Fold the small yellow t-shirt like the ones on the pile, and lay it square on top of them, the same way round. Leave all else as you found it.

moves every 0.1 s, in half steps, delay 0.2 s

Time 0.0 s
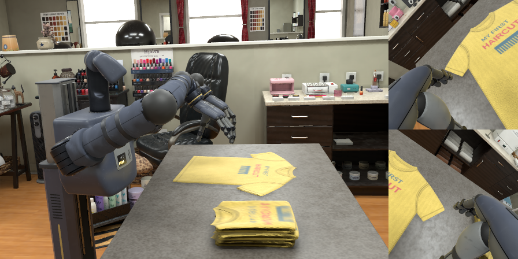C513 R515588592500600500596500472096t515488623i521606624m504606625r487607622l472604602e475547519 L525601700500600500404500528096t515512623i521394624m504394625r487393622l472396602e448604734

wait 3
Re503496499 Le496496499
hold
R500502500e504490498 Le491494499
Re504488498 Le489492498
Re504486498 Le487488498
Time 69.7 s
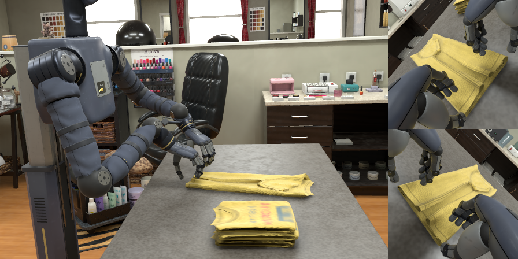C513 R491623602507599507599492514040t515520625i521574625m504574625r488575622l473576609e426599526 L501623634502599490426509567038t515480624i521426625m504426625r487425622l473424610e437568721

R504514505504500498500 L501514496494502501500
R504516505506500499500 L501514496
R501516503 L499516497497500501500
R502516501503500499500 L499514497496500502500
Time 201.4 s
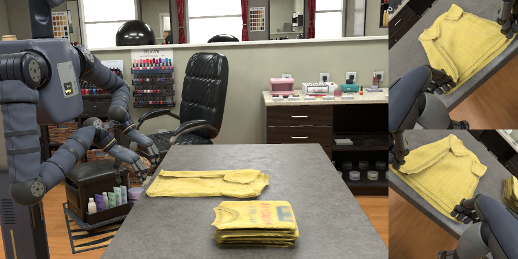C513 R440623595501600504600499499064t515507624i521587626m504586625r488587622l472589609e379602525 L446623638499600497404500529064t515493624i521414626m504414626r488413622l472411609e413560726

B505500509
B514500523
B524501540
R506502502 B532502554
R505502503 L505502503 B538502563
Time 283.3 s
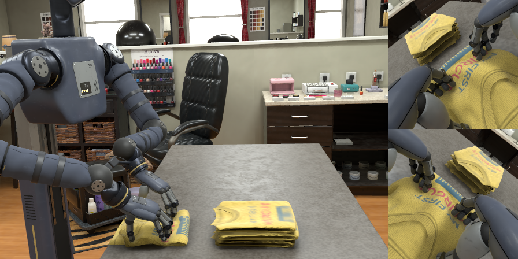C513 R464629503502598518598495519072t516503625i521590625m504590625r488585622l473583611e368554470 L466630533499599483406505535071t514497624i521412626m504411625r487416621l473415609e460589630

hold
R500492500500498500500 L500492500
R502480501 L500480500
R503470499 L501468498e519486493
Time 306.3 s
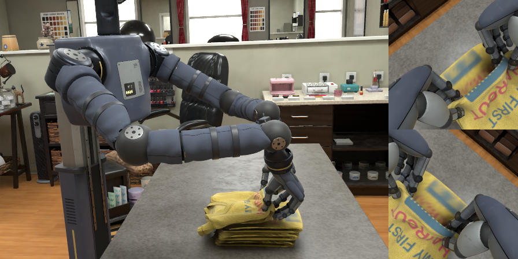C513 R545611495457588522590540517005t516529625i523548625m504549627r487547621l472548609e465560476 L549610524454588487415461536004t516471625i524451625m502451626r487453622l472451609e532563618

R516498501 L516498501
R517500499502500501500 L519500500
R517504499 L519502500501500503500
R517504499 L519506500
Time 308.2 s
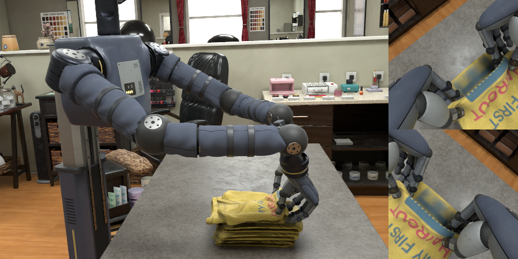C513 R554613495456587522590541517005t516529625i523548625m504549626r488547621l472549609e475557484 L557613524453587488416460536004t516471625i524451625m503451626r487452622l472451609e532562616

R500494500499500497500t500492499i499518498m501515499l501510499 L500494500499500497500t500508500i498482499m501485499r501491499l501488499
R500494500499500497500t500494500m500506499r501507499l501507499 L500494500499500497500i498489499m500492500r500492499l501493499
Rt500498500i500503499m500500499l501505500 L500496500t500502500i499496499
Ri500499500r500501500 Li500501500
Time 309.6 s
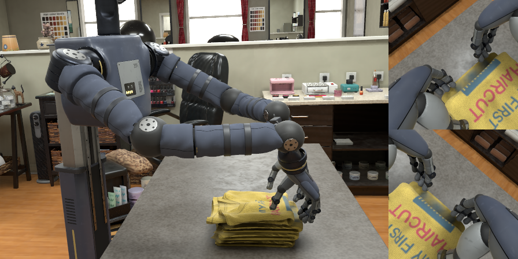C513 R555611494462590521592535517069t515505625i521590626m504588626r488589622l472592608e472557481 L558611523459590487413466536067t515494625i521412626m504412626r487412622l473412609e533561617

R504494501500500493500m500501500 L503494499500500493500l499498499
R504494501499500494500 L503496499500500493500
R502496501498500496500 L503498499
L500498500498500499500
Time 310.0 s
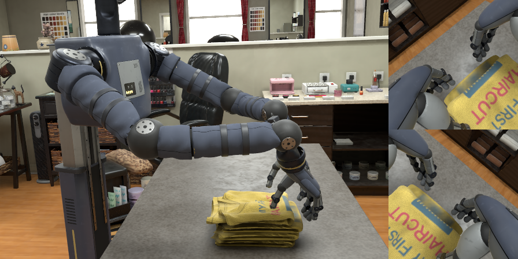C513 R556610494467592521594530517074t515502624i521591626m504591625r487592622l473593608e471558480 L559610523463592487412470536074t515498624i521409626m504409625r487408622l473409609e533561617

L500498500
hold
hold
R497502501501500503500 L498502499501500503500
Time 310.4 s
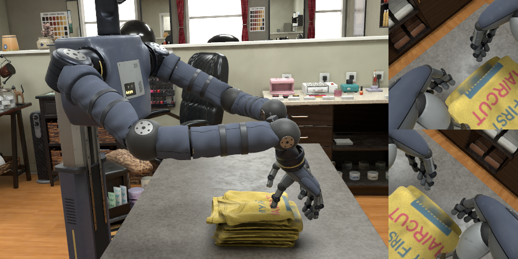C513 R556610494468593520594529517074t515502624i521591626m504591625r487592622l473593608e470559479 L560609523465592486411472537074t515498624i521409626m504408625r487408622l473411609e533561618

R494504501501500506500 L496504499501500506500
R493504500502500508500 L493504500502500508500
R491502499501500510500 L490504501501500510500
R490502501501500510500 L489502502501500510500
R488502504501500510500 L488502504501502510500
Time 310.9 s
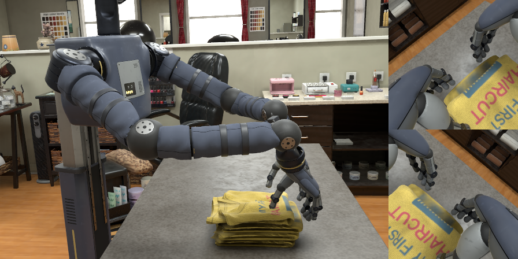C513 R555610494465591521593532517074t515502624i521591626m504591625r487592622l473593608e471558480 L559610523461591487412468536074t515498624i521409626m504408625r487408622l473411609e533561617

R485502505e497496493 L483502503
R482502502501500503500 L482502502501500503500
R480502501 L482500502
R483502501 L483500503
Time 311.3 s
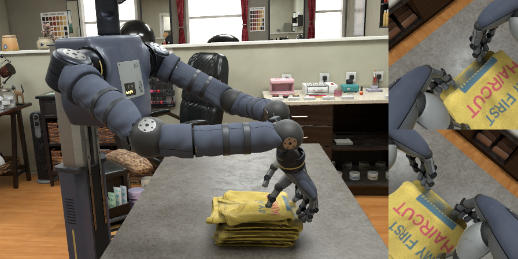C513 R553611495459589522591538517074t515502624i521591626m504591625r487592622l473593608e471557480 L556610524455589487415462537074t515498624i521409626m504408625r487408622l473411609e533562617

R490498501 L489498502
R496496502 L496496502
R501492503 L500492500
R502490501 L500490500
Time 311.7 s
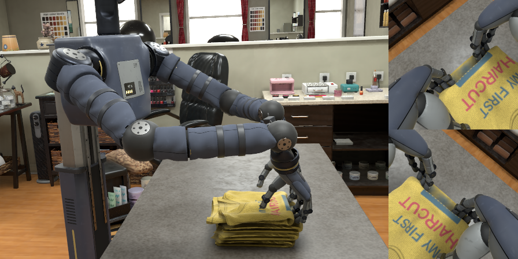C513 R549611495459589522591538517074t515502624i521591626m504591625r487592622l473593608e468558478 L552610524455588487415462537074t515498624i521409626m504408625r487408622l473411609e532563618

R502486501 L499488497
R500486500 L501486498
R500484500 L501484498
R500486500 L500486500
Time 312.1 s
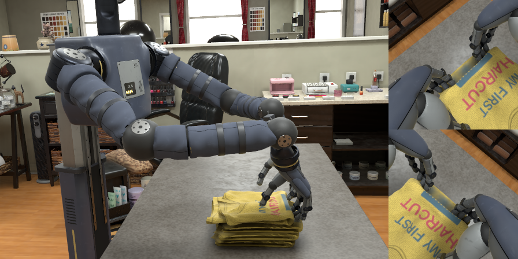C513 R550609495459588522591538517074t515502624i521591626m504591625r487592622l473593608e468558477 L552609524455588487415462537074t515498624i521409626m504408625r487408622l473411609e533562618

L500492500
R500498500
hold
hold
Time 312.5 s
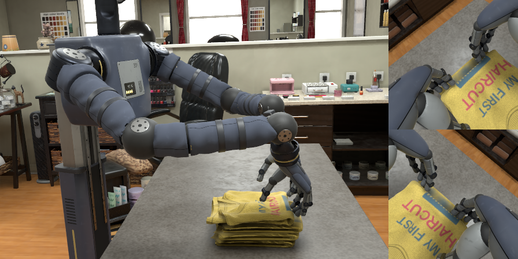C513 R550606495459589522591538517074t515502624i521591626m504591625r487592622l473593608e468557477 L553606524455588487415462537074t515498624i521409626m504408625r487408622l473411609e533561618

R504500501501500496500 L504498501501500496500
R508498498498500492500 L510498499498500492500
R511496498498500489500 L513498499498500489500
R512496496499500487500 L514498497499500487500e505492503
R512498496499500487500 L514496497499500487500
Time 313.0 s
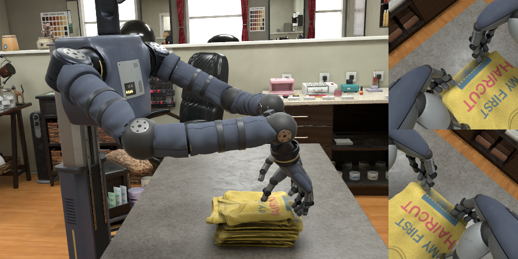C513 R551606495461590521592536517074t515502624i521591626m504591625r487592622l473593608e468557477 L554606524458590487414465537074t515498624i521409626m504408625r487408622l473411609e533561618

R512498496499500490500 L511496498499500490500
L506498499
R503500499499500497500
R500500500
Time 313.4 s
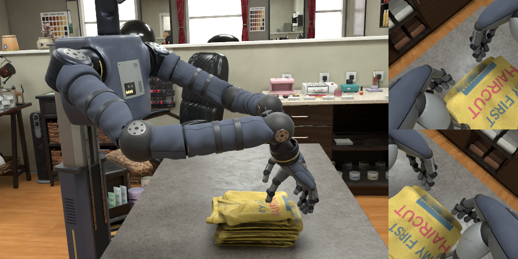C513 R554606494469593521595528517074t515502624i521591626m504591625r487592622l473593608e467558476 L557605523465593486411472537074t515498624i521409626m504408625r487408622l473411609e534560619

hold
hold
hold
R500502500501500496500t500509500i500494499m500492500r500493500l500491502 L500502500499500494500t500492500i500507500m500508500r500508500l500507500
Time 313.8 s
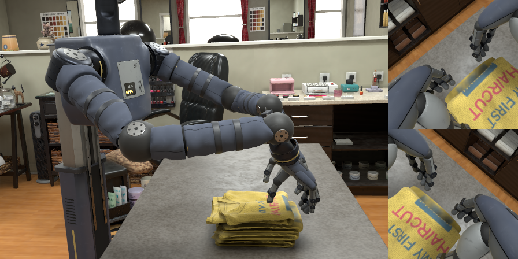C513 R554606494470593520595527517074t515502624i521591626m504591625r487592622l473593608e466558476 L557605523466593486411473537074t515498624i521409626m504408625r487408622l473411609e534560618

R500504500499500490500t500513500i500490499m500488500r500489500 L500504500499500487500t500488500i500511500m500512500r500512500l500510500
R499506502498500484500t500512500i500489500m500488500r500489500l500493501 L500506500498500484500t500489500i500510500m500512500r500512500
R499506502498500482500t500502500i500498500m500499500l500495500 L499508502498500482500t500496500i500504500m500505500r500505500
R499510502498500482500t500508500i500495500m500499500r500496500l500495500 L499512502498500482500t500497500i500505500m500503500r500503500
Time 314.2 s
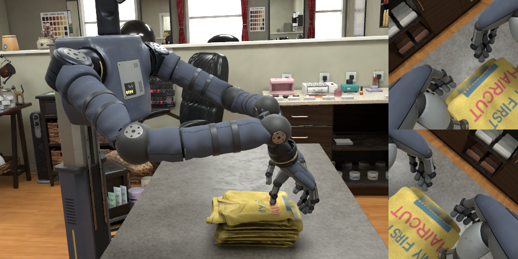C513 R554607494475595520596522517056t515512624i521583625m504582625r488583622l473585610e465559475 L557606523471595486410478537056t515489624i521417626m504418625r487417622l473420609e534560619

R499512502498500484500t500499500i500499500 L497514501498500484500t500497500m500502500
R499516502499500490500t500507500i500495500m500496500 L499516502499500490500t500496500i500502500
R499518502t500499500i500498500 L499516502499500494500t500498500i500501500
R499520502501500496500t500506499i500497500m500499500 L499520502
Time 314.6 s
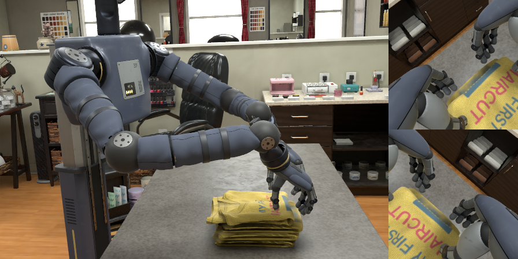C513 R554609494486597519598511517048t515517624i521579625m504580625r488578622l473579610e459563473 L558609523483597484408490538046t515484625i521423626m504423625r487422622l473421609e533562621

R499520502t500498500i501500500m500499500 L499520502499500497500
R498520499499500497500i500501500 L499520502
R500516500i500501500 L497516501499500497500
R500510500
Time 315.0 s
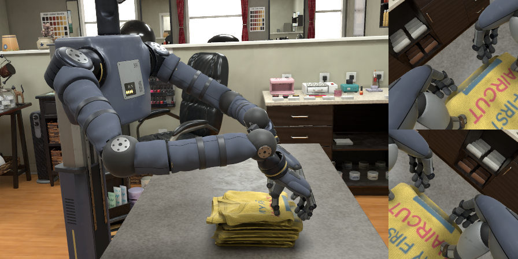C513 R554613494489598519598508517042t515520624i521576625m504577625r488578622l473579610e457566473 L558612524485598484408492538045t515483625i521423626m504423625r487422622l473421609e532564622

hold
L500500500
hold
Rt500504500i500496500m500496500r500495499l500498500 Lt500496500i500505500m500505500r500505500l500504500
R497500501t500505500i500495500m500495500r500494499l500497500 L498502499t500495500i500506500l500505500
Ri500495500m500495500r500495500l500497500 Li500506500m500505500r500506500l500505500
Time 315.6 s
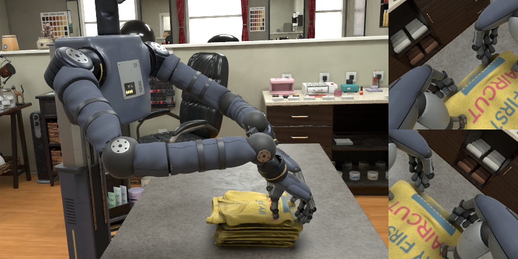C513 R554615494489598519598508517045t515517624i521577625m504577625r488578622l473579610e457567474 L558614524486598484408493538045t515483625i521423626m504423625r487422622l473421609e531565622

R496502499t500504500i500495500m500495500r500496500l500497500 L497502501t500495500i500506500m500505500r500506500l500505500
Rt500504500i500495500m500495500r500495500l500497500 L497500501t500495500i500506500m500505500r500506500l500505500
R497500501t500504500i500495500m500495500r500495500l500497500 L497502501t500495500i500507500m500506500r500506500l500505500
R496500502t500505500i500495500m500495500r500495500l500496500 L497502501t500494500i500507500m500506500r500506500l500505500
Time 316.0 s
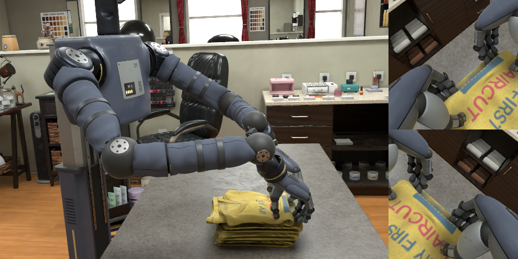C513 R554615494489598518598508517034t515522624i521571625m504570625r488571622l472576610e456567474 L557614524486598484408493538033t515479625i521431626m504430626r487429622l473427609e531565622

R496500499t500505500i500495500m500495500r500495500l500496500 L497502501t500494500i500507500m500506500r500506500l500505500
Rt500505500i500495500m500495500r500495500l500496500 L497502501t500493500i500507500m500506500r500506500l500505500
R497502498t500506500i500495500m500495500r500495500l500495500 L497502501t500493499i500507499m500506499r500506500l500505500
R496502499t500506500i500495500m500495500r500495500l500495500 L497502501t500492499i500508499m500506499r500506500l500505500
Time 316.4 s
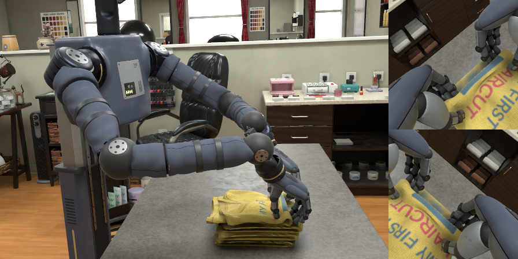C513 R553615494489598518598508517023t515526625i521564625m504564625r488564621l472571610e455567473 L556615524486598484408493538021t515474625i521439626m504437626r487437622l473434609e531566622

Rt500507500i500495500m500495500r500495500l500494500 Lt500492499i500507499m500506500r500506500l500505500
Rt500507499i500494500m500495500r500495500l500494500 Lt500497499i500507499m500505500r500506499l500505500
Rt500508499i500494500m500494500r500495500l500494500 Li500508498m500506500r500506499l500505500
Rt500509499i500493499m500494499r500495500l500494500 Lm500506499r500506500l500505500
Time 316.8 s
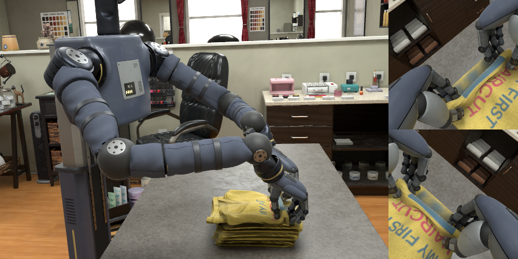C513 R552615494489598519598508517013t515531625i521559626m504558626r488558622l472565610e455567473 L556614524486598484408493538011t515470625i521445626m504443626r487445622l472440609e531566622

Rt500503499i500492499m500493499r500495500l501494500 Li500503499m500506499l500505500
Ri500492498m500493499r500495500l501494499 Lt500493499i499503499m501502499l500506500
Ri499492498m500493499r500495500l500494499 Lt500488497i499505498m501502498
Rt500511497i499496498m500498498l500494500 Lt500484496i499508497m501503498
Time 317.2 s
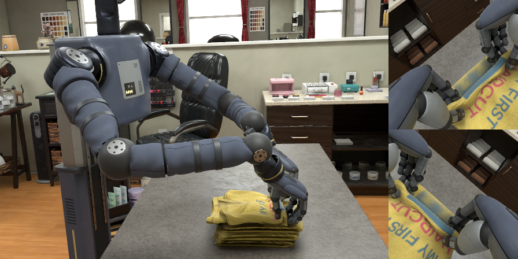C513 R552615494489598519598508517008t515531626i522555627m504554626r487552622l472557610e455567473 L556615524486598484408493538009t516473625i521449626m503449626r487452622l472447609e531566622

Rt500517496i499495498m500498497
Rt501520495i499494497m500497497
hold
Rt501521494i500493497 Lt500484496i499509497m500504498
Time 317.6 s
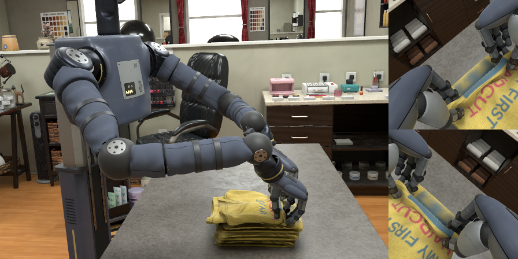C513 R552615494489598519598508517007t515530626i521550626m504552626r487547622l472549610e455567473 L556615524486598484408493538007t516470625i521449626m504448625r487452622l472451609e531566622

Rt502525492i499490496m501495498 Lt501480494i499511496m500505498
Ri499490496 L500502500t501479493i499512495m500506497
R501496498499500497500t502525492 L500498500i499512495
R501492498 L500492500
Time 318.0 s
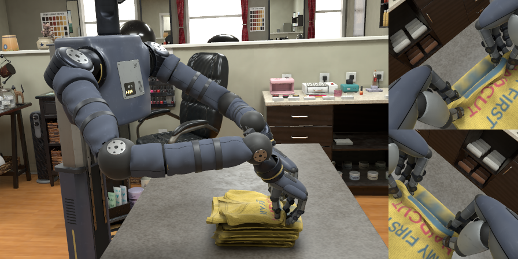C513 R552615494489598519598508517005t515531626i521550625m504552626r487547622l472549609e455567473 L556614524486598484408493538006t516470625i521449626m504449626r487452622l472451609e531566622

R500488500t502525492 L503486499501500498500t501479493
R500486500m500494497 L503484499e507488500
R503486499t502525492 L503482499499500497500e509488501
R503486499499500497500e500492493 L502484501
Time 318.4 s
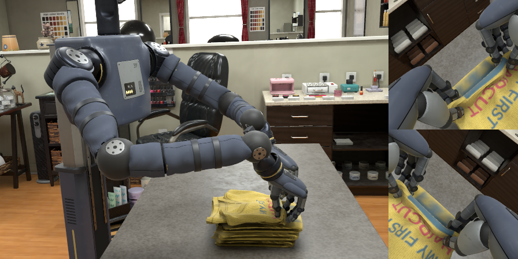C513 R552613494490598518598507516005t515531626i521550625m504552626r487547622l472549609e454567472 L556613524487598484408493538005t516469625i522449626m504449625r487452622l472451609e531565622

R504486501500500493500m501494497 L503486499499500494500
R506488499499500490500i499489496 L503488499498500492500
R507492500499500490500 L506492499499500490500
R510492499499500490500 L510494499499500490500
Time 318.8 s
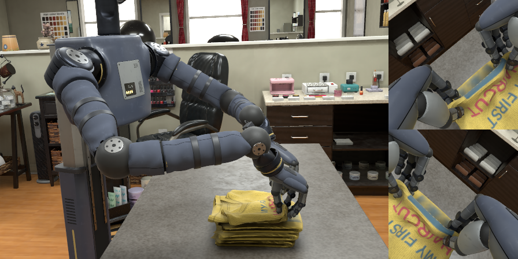C513 R553610494493598518599504516004t515532626i521550625m503552626r487547622l472549609e454566471 L556610523489598483407496538005t516469625i522449626m504449625r487452622l472451609e533563622

R512494500499500490500 L513496499499500490500
R513496499498500492500 L512496500498500492500
R507498500 L507498500
hold
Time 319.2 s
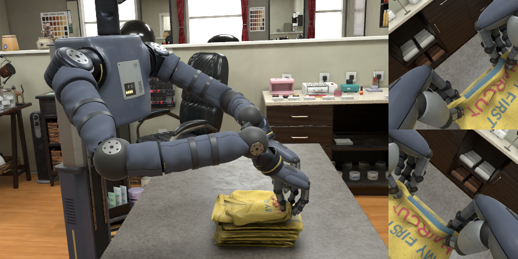C513 R556609494501598517599496516004t515532626i521551626m504552626r487547622l472549609e453567471 L559608523497598483407503538005t516469625i522449626m504449625r487452622l472451609e533563622

hold
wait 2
R500502500500500493500 L500502500500500493500
R497504501499500487500 L497504501499500487500
R496506499499500487500 L496504499500500486500
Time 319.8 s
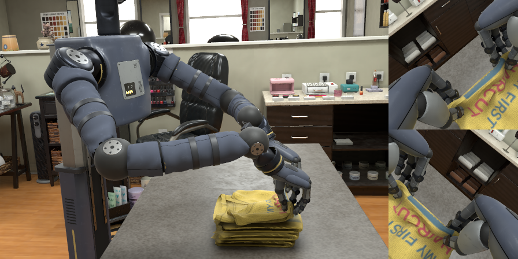C513 R556608494502599517599496516004t515532626i521551626m504552626r487547622l472549609e453567471 L560608523498598482407505538005t516469625i522449626m504449625r487452622l472451609e533563623

R497506501499500487500 L497504501499500487500
L499502502498500492500
R500502500501500496500 L501502503
hold
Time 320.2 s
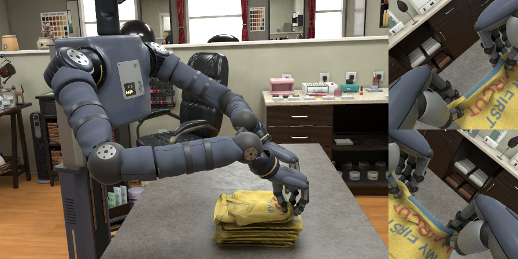C513 R556609494511598516598487517004t515532626i521551626m504552626r487547622l472549609e449569471 L559609523507598482408514538005t516469625i522449626m504449625r487452622l472451609e532565623

R500500500500500500500
Ri499489496m501494497r500500499l500501500 Lt501480494i498511496m501505498
Rt501510497i500502500m500506500r499510502l497510502 Lt500492498i499498500m500493501r499489502l497489503
Rt500484501i501529503m500527502r498528503l495531502 Lt499516502i500474503m499472503r498470503l497473503
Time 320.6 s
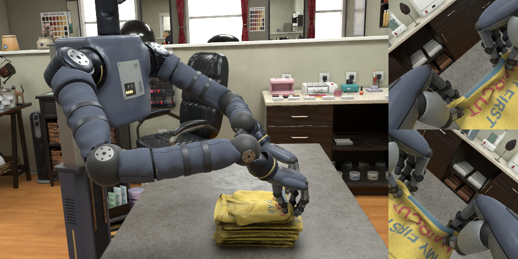C513 R556610494512598516597485517004t515533626i521552626m504552626r487547622l472549609e448570471 L560609523508598481408515537005t516469625i522449626m504449625r487452622l472451609e532565623

Rt500466499i500540500m500538500r499542501l500541498 Lt499532500i500459500m500463500r500458500l499461498
Rt500464498i500538498r501536498l502530496 Lt499534499i500461499m500466498r501466498l503469495
Rt500478498i500518497m500516498r502520497l502515496 Lt500520498i500481497r502482497l503480495
R497498501t500492499i500509498m500509499r502509498l502509496 Li500491498r501492498l502490496
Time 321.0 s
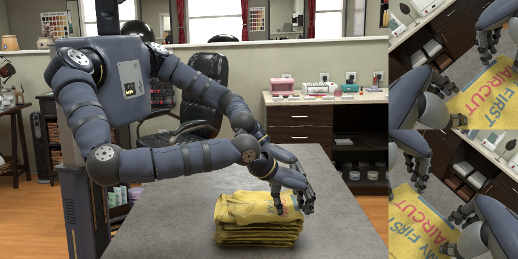C513 R556610494512598516597485517058t515510626i521583629m504584627r485583625l469586610e448570471 L560609523508598481408515537058t515490626i521418629m504417627r486416624l469417611e532565623

Ri500503499m500505499
L500498500m500499500
R502500501l500503499 L501498498l501501501
R503498499 L501498498
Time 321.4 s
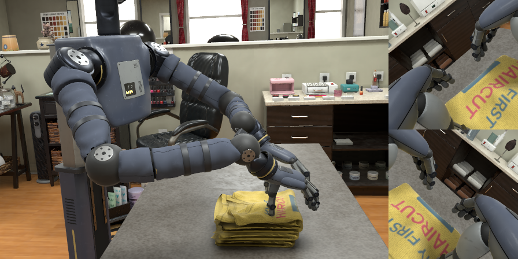C513 R556610494512598516597485517085t515497625i521596626m504596626r488597622l473595607e448570471 L560609523508598481408515537085t515503624i521404626m504404626r487403622l472403606e532565623

R503496499 L503498499l500500501
R503496499 L502496501l500499499
R503494499499500504500 L503494499501500503500
R504492501500500507500 L506494499502500508500
